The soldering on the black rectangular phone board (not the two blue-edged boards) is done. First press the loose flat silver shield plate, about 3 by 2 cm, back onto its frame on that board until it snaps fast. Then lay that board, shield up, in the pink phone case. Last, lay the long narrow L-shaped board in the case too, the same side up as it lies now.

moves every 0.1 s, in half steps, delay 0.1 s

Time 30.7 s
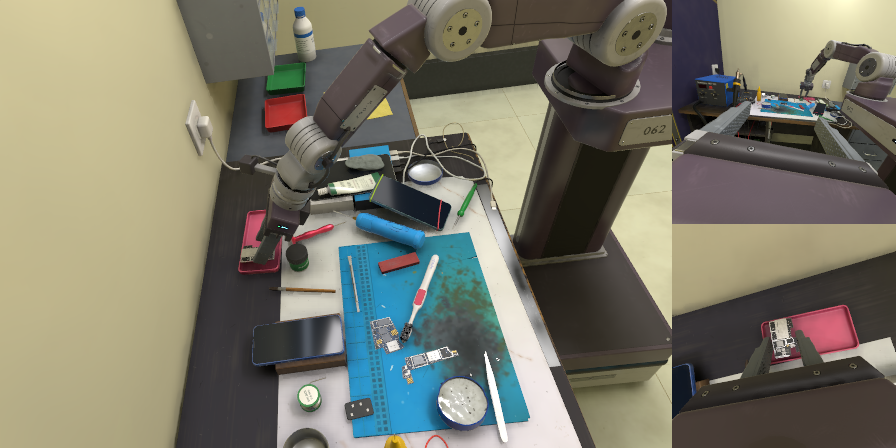C548 R444670387450587499497500600041e529574404 L669617343400507497498511599110e720560377

R502510501
R502510501
R502506501
R502502501
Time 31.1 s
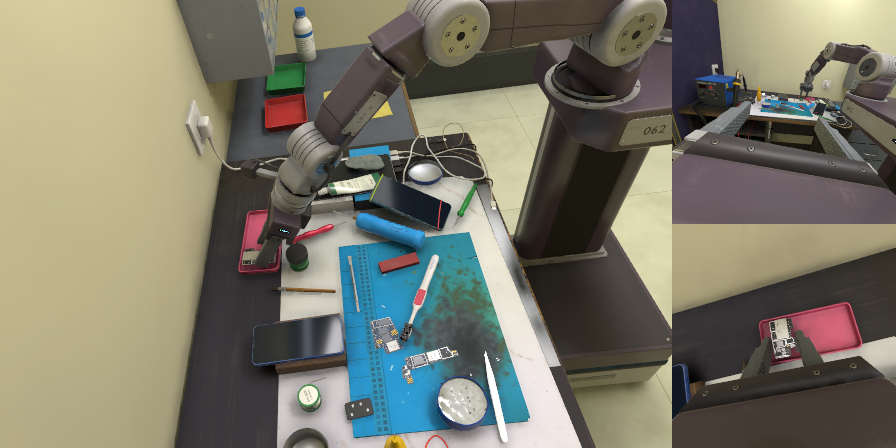C548 R444672387450587499498500600041e528576404 L669617343400507497498511599110e720560377

R502500501
hold
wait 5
R501496503500500500514
R501496503500500500504
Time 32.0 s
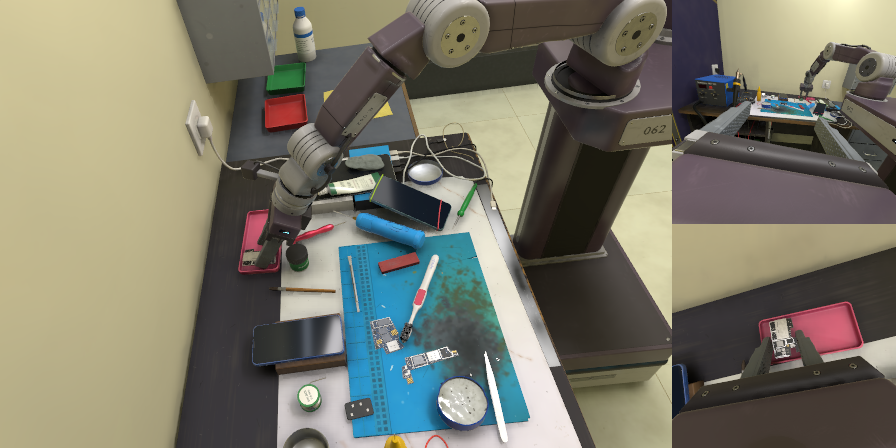C548 R444673387450586499497500600041e528576404 L669617343400507497498511599110e720560377

R502494501
R507476495
R517452488
R535434475
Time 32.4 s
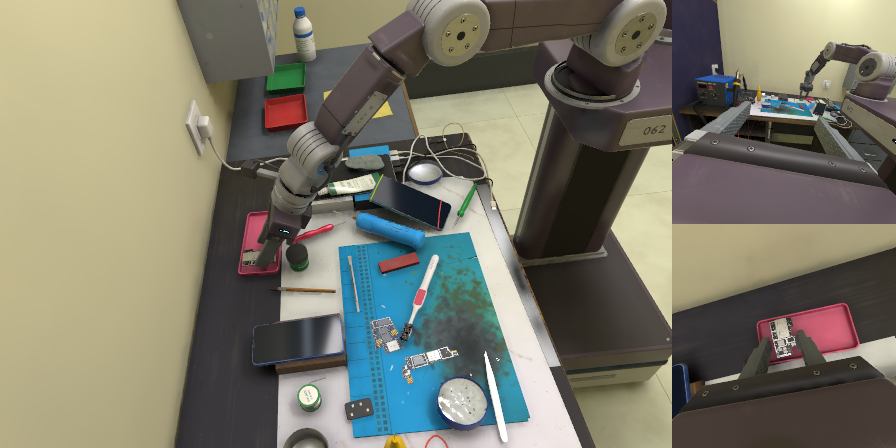C548 R445671387450587499497500600045e528575404 L669617343400507497498511599110e720560377

R552428463502500501493
R569438449502498501500
R581456440503498499500
R588478434504496497500
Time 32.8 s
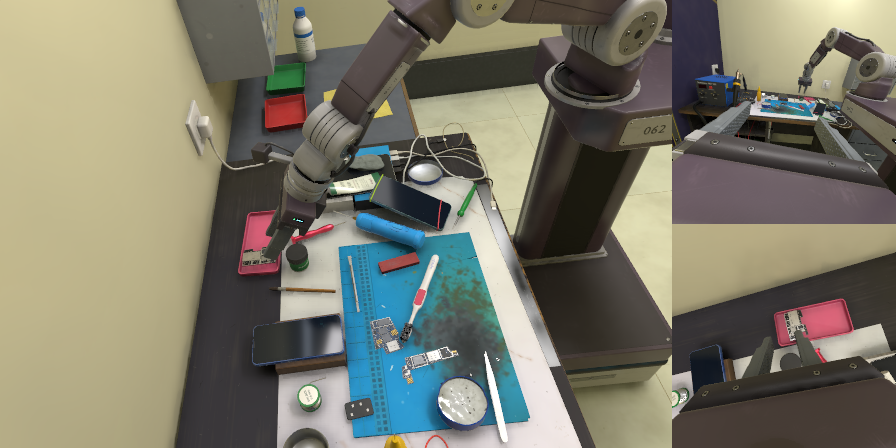C548 R454657379449586499497499600038e536560400 L669617343400507497498511599110e720560377

R592494431504496497500
R592502431501494498500
R592504431500492500500
R593504430500492500500
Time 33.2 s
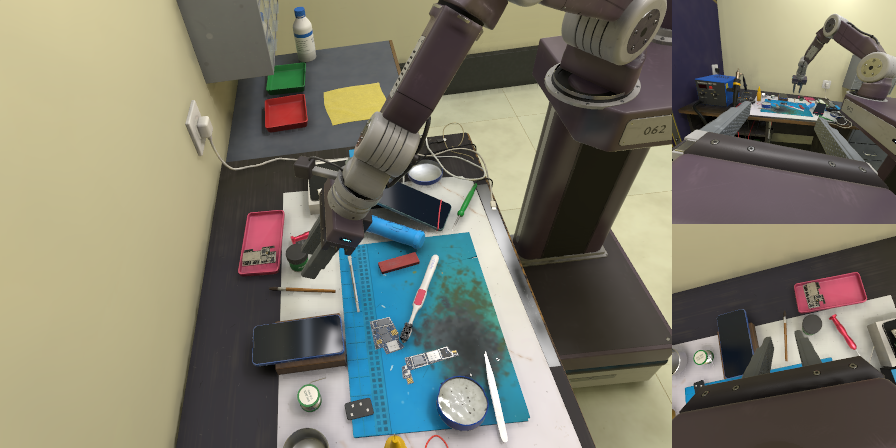C548 R473655365449586499494498600038e546552392 L669617343400507497498511599110e720560377

R591504429499490502500
R591504429498488504500
R590506431496488503500
R589516432495488502500
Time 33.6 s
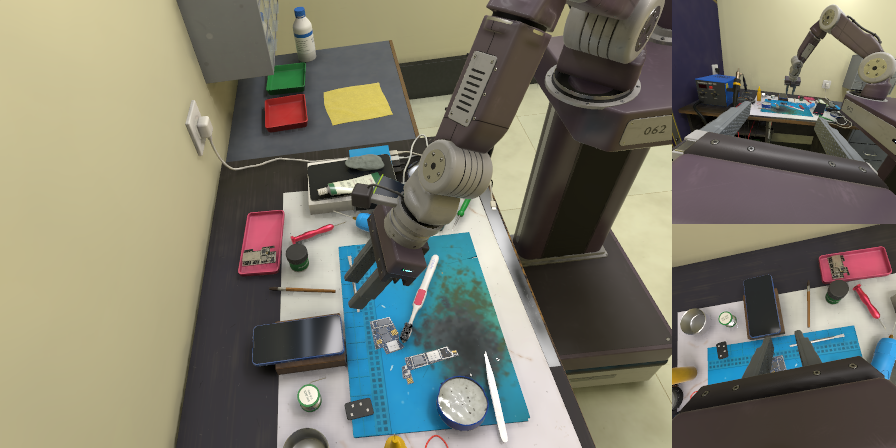C548 R489656351448585496488497599038e555550384 L669617343400507497498511599110e720560377

R584530434496486500500
R572542444498486499500
R557546457499490497500
R539540470
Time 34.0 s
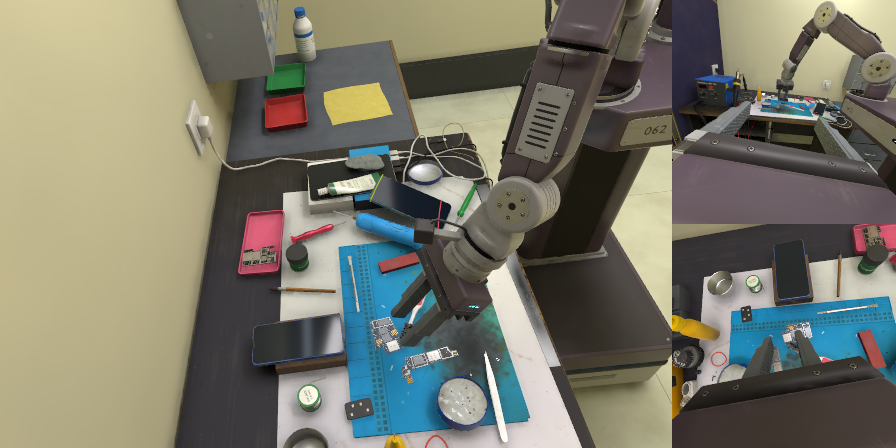C548 R508662336447584489478499597038e564552375 L670617343400507497498511599110e720560377

R522528482
R511514492498498499500
hold
R501498503
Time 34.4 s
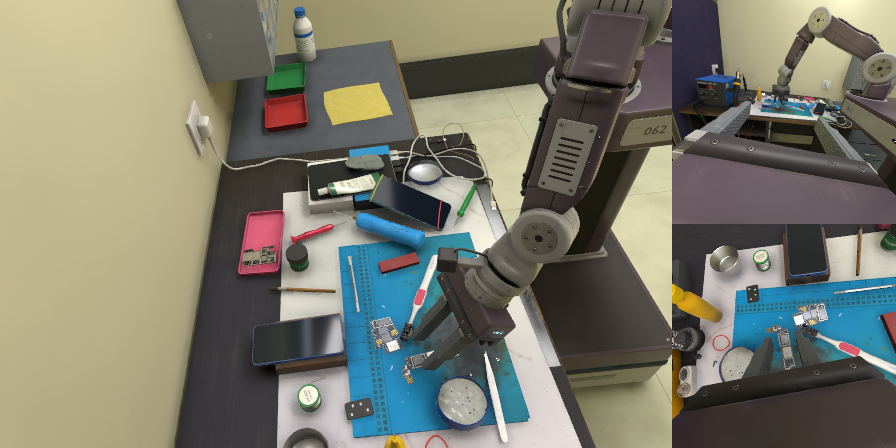C548 R514668331448585487476500597038e566557371 L669617343400507497498511599110e720560377

hold
hold
hold
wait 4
R499506502500500500491
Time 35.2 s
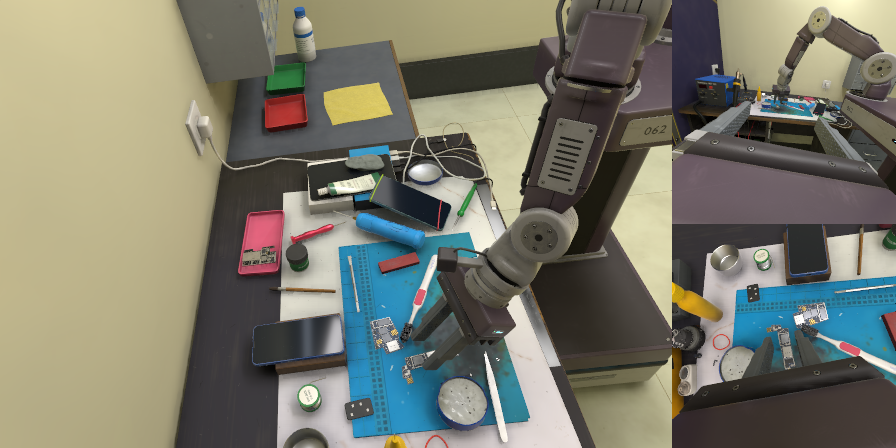C548 R514668331449585487475500597038e565557371 L669617343400507497498511599110e720560377

R498512504
R499514502
R499512502
R501510503
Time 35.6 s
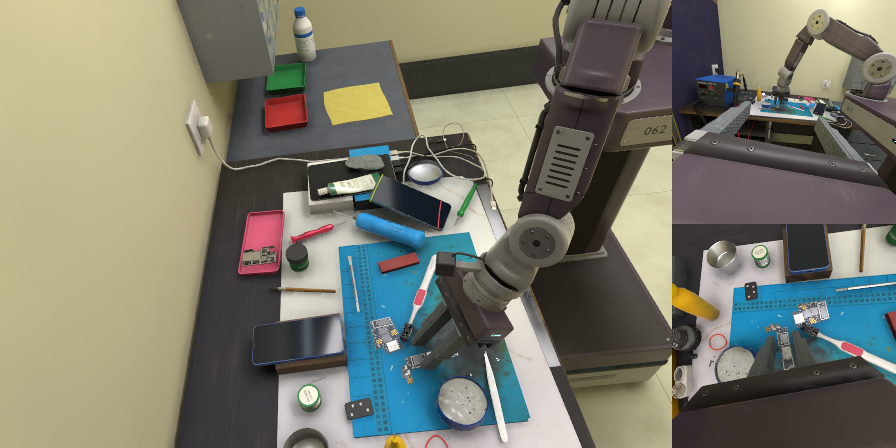C548 R514671331449585487475500597029e565559370 L669617343400507497498511599110e720560377

R499506502500500500500
R500504500
R502504501
hold
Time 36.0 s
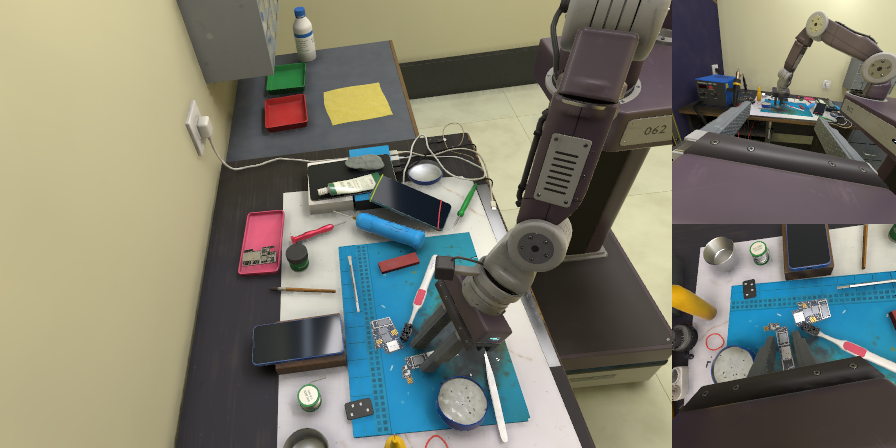C548 R514673331449585487475500597029e564560369 L669617343400507497498511599110e720560377

R501500503
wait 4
R501500503500500500487
hold
hold
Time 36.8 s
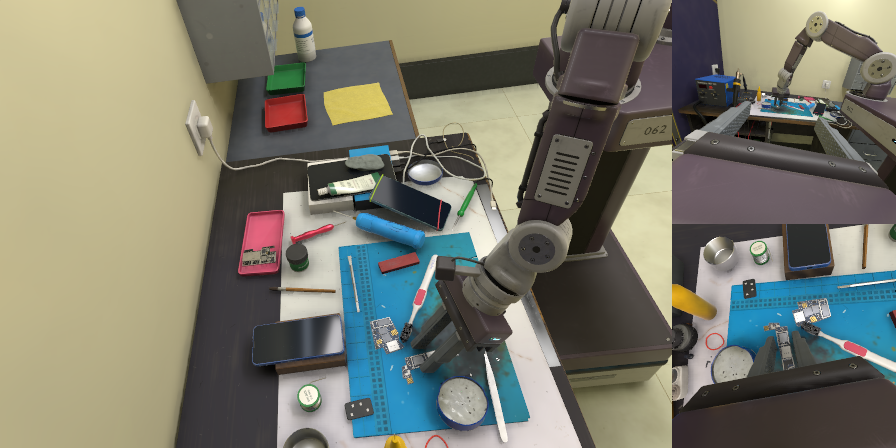C548 R514673331448585487475500597019e564560369 L670617343400507497498511599110e720560377

hold
R499498502
R499494502
R499488502
R501482503
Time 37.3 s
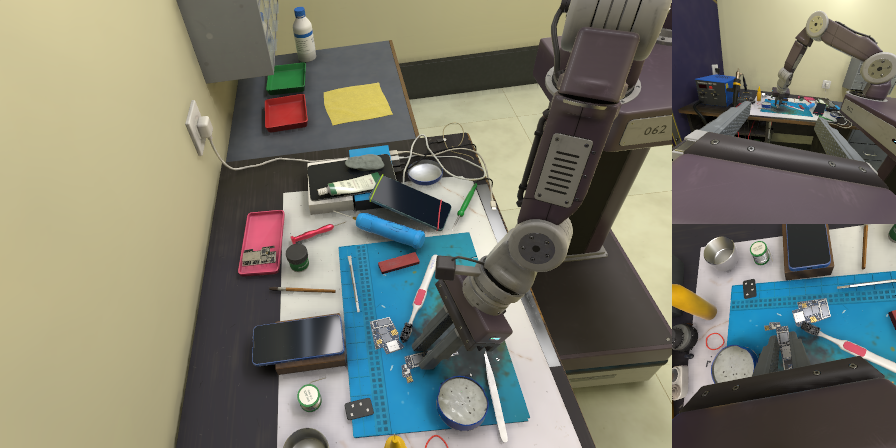C548 R514672331449585487475500597019e564560369 L669617343400507497498511599110e720560377

R501478503
R499482502
R499488502
hold
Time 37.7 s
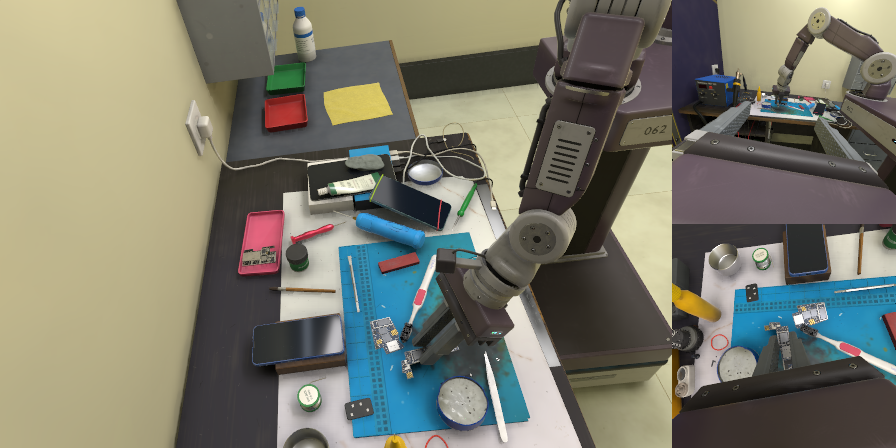C548 R514669331449585487475500597019e565557371 L670617343400507497498511599110e720560377

hold
hold
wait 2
R492480512
R479462525496498498500
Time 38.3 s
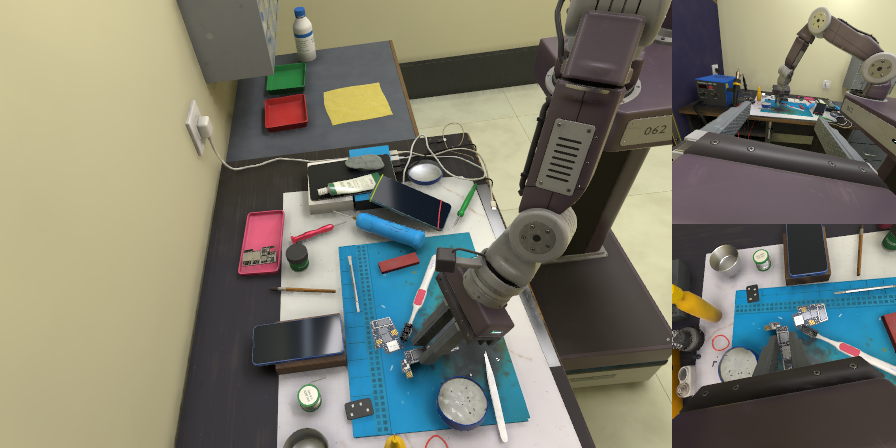C548 R514668331449585487475500597019e565557371 L669617343400507497498511599110e720560377

R463450540494496495500
R450446551492494494500
R439454561492492494500
R433468567492490494500
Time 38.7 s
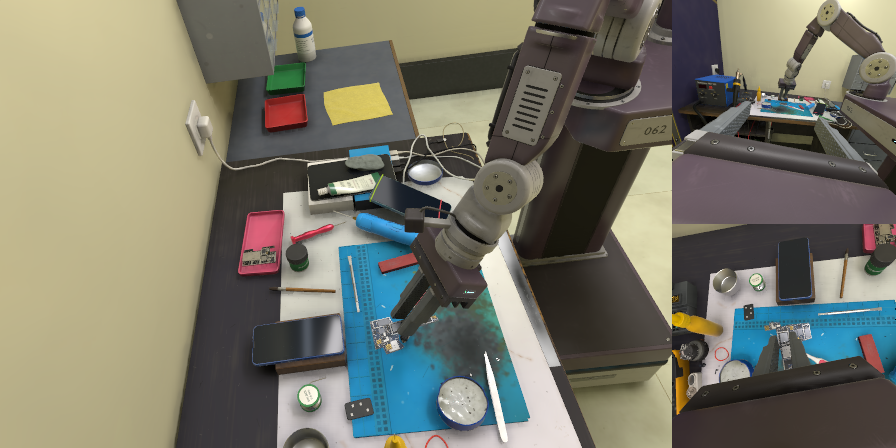C548 R505658340452586481472506596019e561548380 L669617343400507497498511599110e720560377

R430482570490488493500
R431492568493488492500
R444498559494490495500
R460500545495492497500
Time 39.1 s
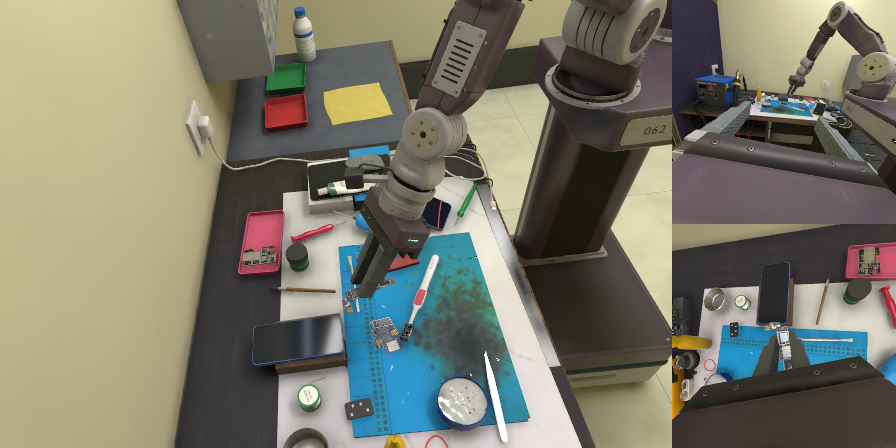C548 R490655354459587472464513593019e551545394 L669617343400507497498511599110e720560377

R467498535496492500500
R468498533496492500500
R458498544496490498500
R442500558496484498500
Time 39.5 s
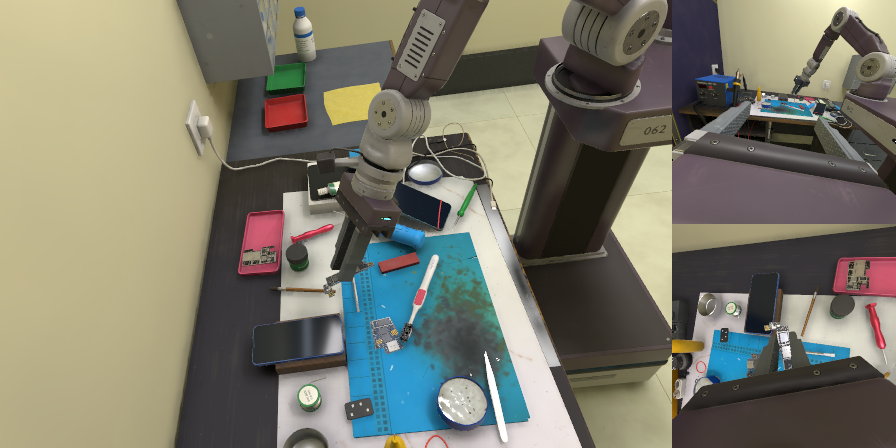C548 R483655361462586467459516590019e546546401 L669617343400507497498511599110e720560377

R432502571496478500500
R425500575495476502500
R425498575497474505500
R427498576500474509500
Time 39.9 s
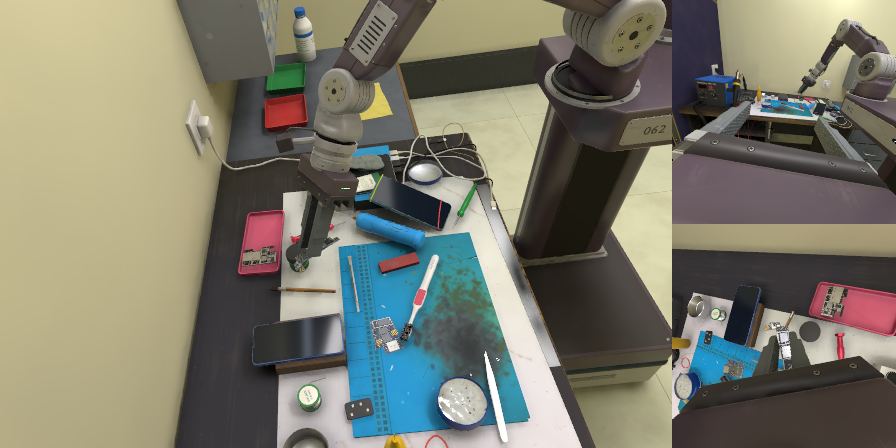C548 R468656376469585459445519581019e537552412 L669617343400507497498511599110e720560377

R428502574503474513500
R428508574506474514500
R432520571508474515500
R437532565511476514500
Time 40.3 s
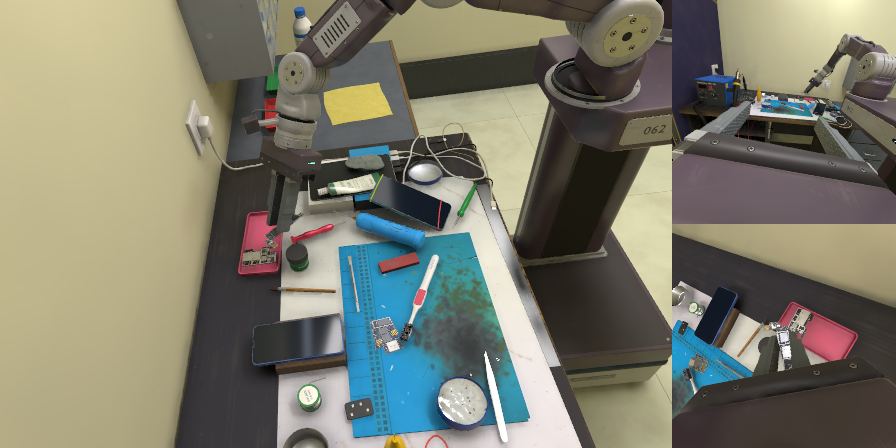C548 R453657391471584455428512569019e529564423 L669617343400507497498511599110e720560377

R448540552511480514500
R461542539509486513500
R472534526505494509500
R479526516502498505500
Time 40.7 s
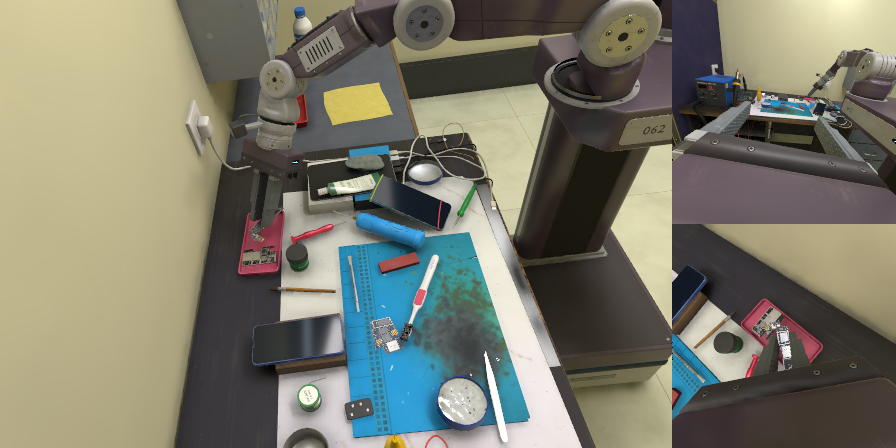C548 R443666402470585457419501559019e523582429 L669617343400507497498511599110e720560377

R488516510
R496506504
hold
hold
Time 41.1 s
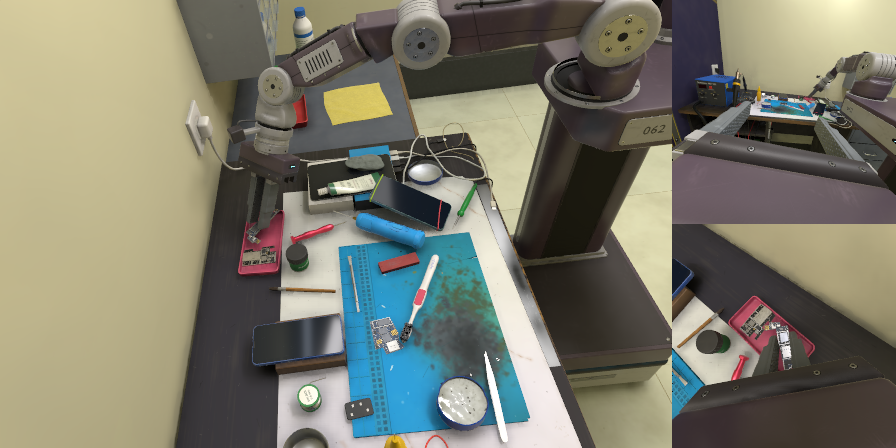C548 R441669404469585457419500559019e523591430 L669617343400507497498511599110e720560377

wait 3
R503498499
hold
R503496499
hold
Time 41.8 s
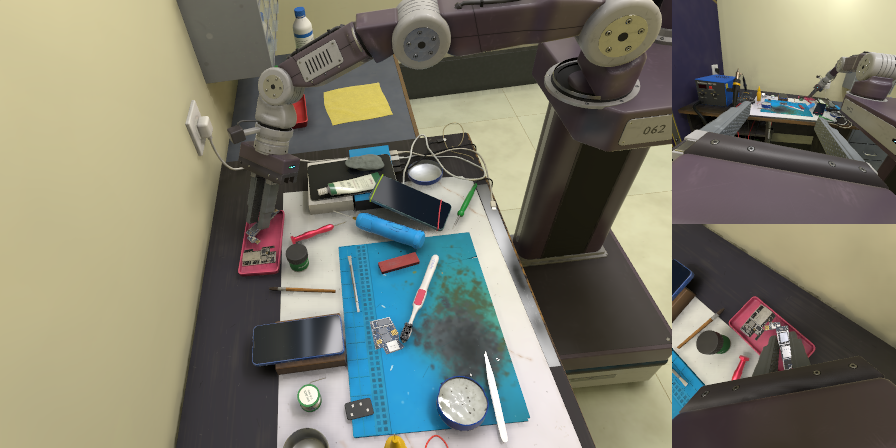C548 R441669403469585457419500559019e523591430 L669617343400507497498511599110e720560377

hold
hold
R502500496
R503504495501500498500
R503504495
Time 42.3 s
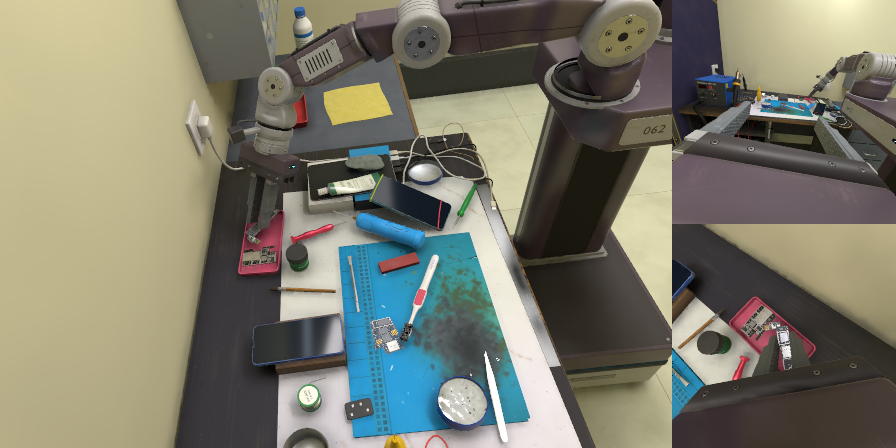C548 R441669403469585457419500559019e523591429 L669617343400507497498511599110e720560377

R502504496500502500500
R502506496
R501508498
R502506501
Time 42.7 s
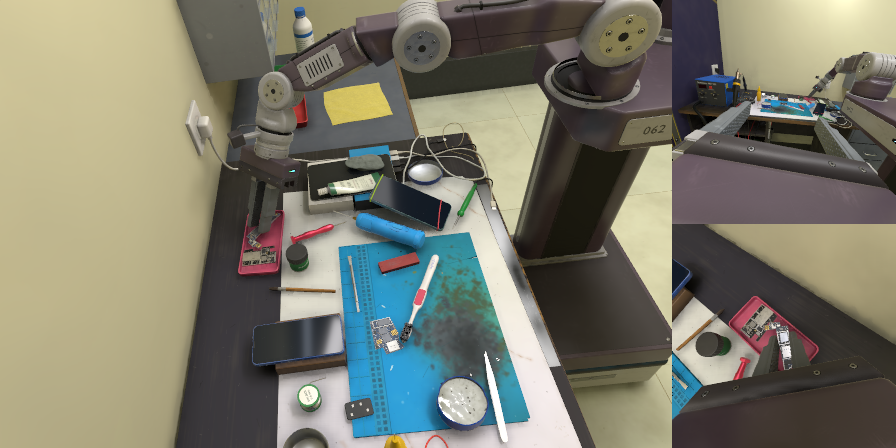C548 R441671402469585458420500559019e523592429 L669617343400507497498511599110e720560377

R502506501
R502504501
hold
hold
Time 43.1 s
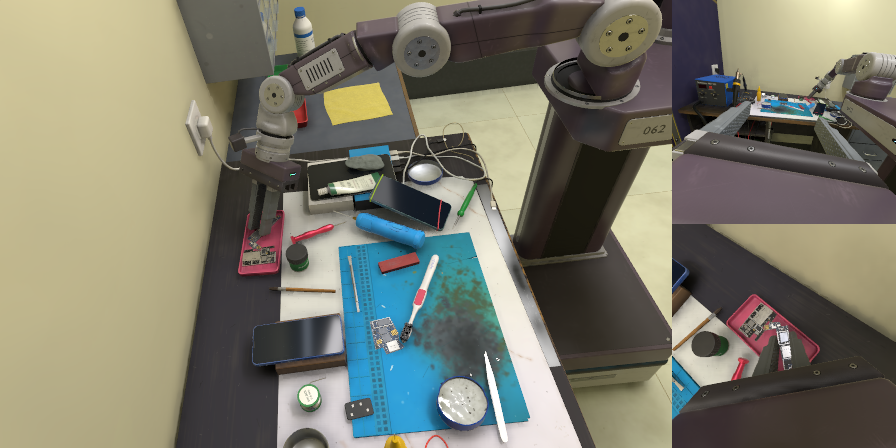C548 R441672402469585458420500559019e523594429 L669617343400507497498511599110e720560377

hold
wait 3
R502498501
R502494501
R503494504
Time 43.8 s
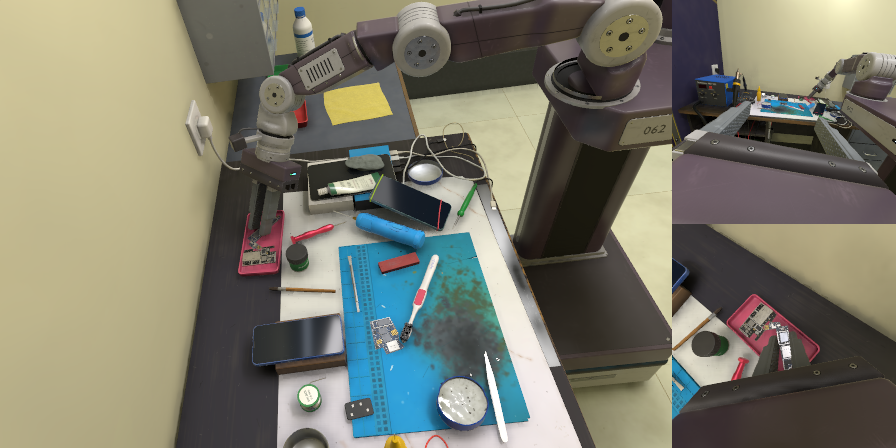C548 R441673402469585458420500559019e523594429 L669617343400507497498511599110e720560377

R502496505499502502500
hold
R501500503
hold
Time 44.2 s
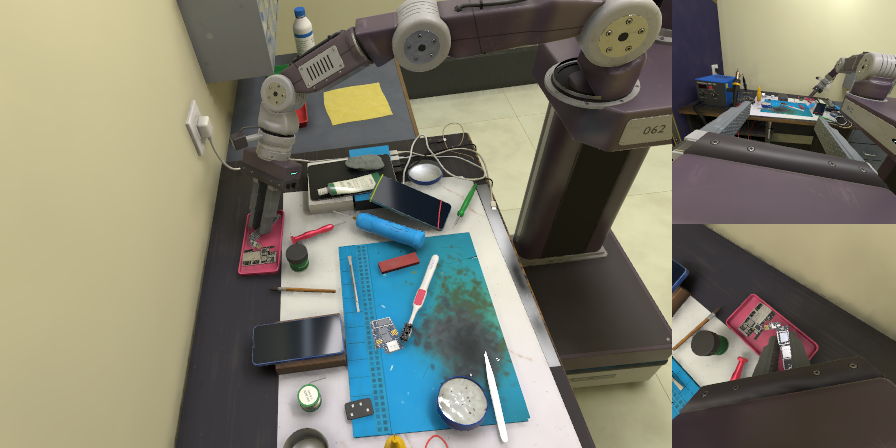C548 R441672403468585458420500560019e523592429 L669617343400507497498511599110e720560377

R502500501
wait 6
R502498501500500500514
R502498501500500500504
R502494501
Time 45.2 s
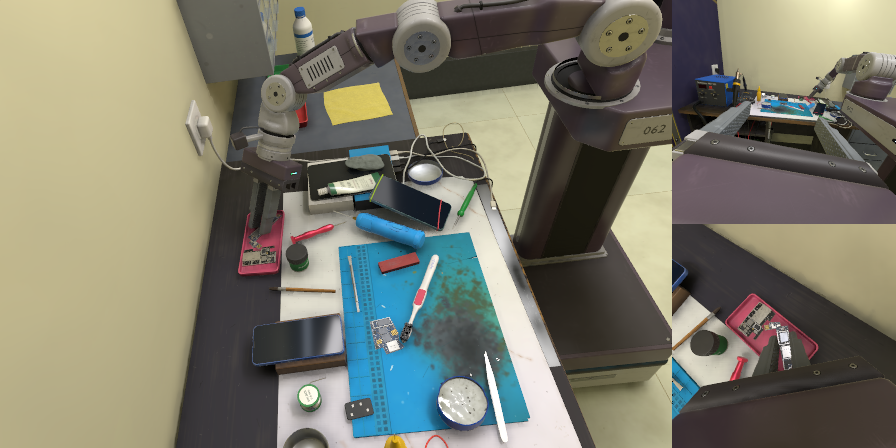C548 R441672403468585458420500560019e523592429 L669617343400507497498511599110e720560377

R503480499
R504460500
R514438503
R525426503500500500540
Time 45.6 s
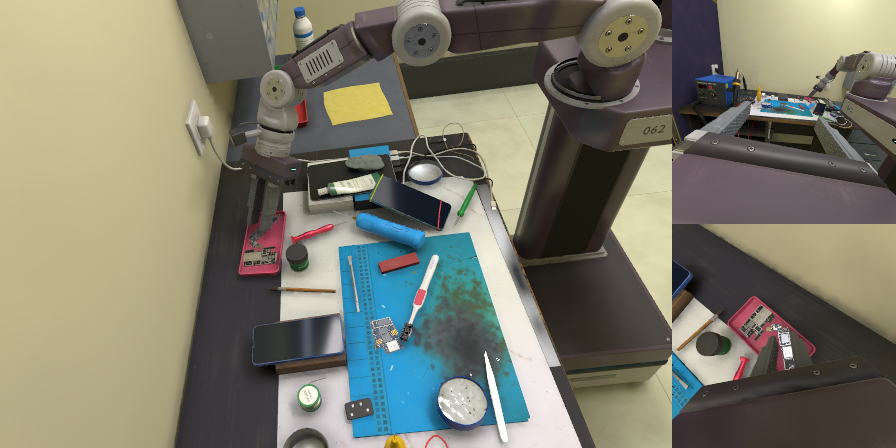C548 R442669403468585458420500560023e523588429 L669617343400507497498511599110e720560377

R542426505500500500540
R556436508500500500540
R564454509501500498540
R563472509501500498540
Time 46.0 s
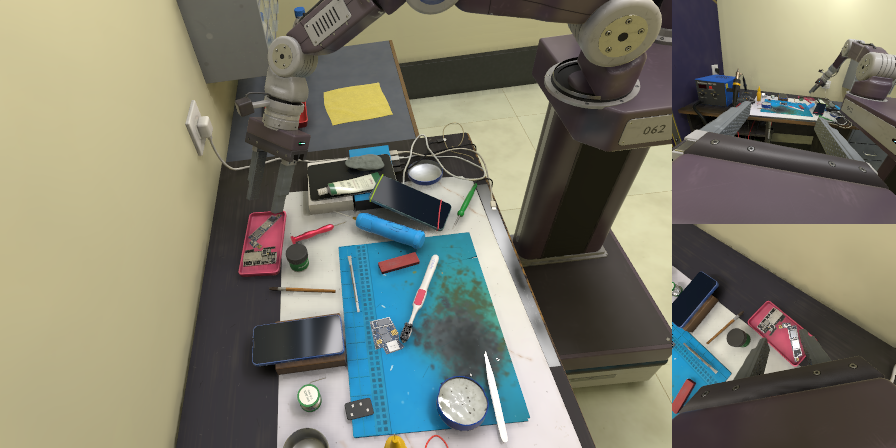C548 R449655404467584458420499561064e528567430 L669617343400507497498511599110e720560377

R548484506501498498540
R534488503499498497526
R519494503
hold
